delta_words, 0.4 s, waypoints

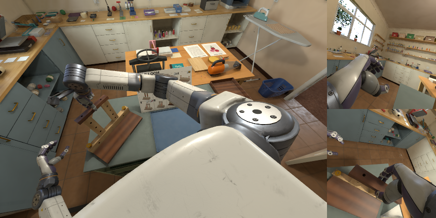R -369 467 330, 15 99 -9, -86 17 49, 28, tips 15 25 124, 24 68 125, 6 68 125, -10 43 56, -22 42 51. L -553 603 174, 12 31 94, 79 55 -28, 46, tips 15 -16 124, 20 -77 125, 4 -77 125, -13 -78 121, -28 -80 109. Base. Camera 1609, 0 83 56, 100 0 0

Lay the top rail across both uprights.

R right 2 down 1 away 5 close 15t503528490i498484495m499486495r500500500l500500500 L open 1t500500500m500500500r500500500l500500501 B500500500
